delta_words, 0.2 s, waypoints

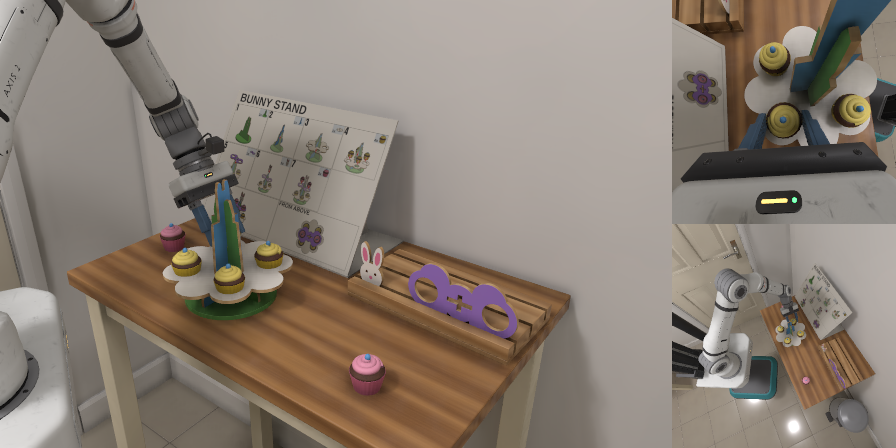R -199 467 961, 39 86 -31, -62 0 -78, 49. Base. Camera 553, 0 42 91, 100 0 0

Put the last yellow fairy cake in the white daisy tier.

R down 8 close 2 B500500500
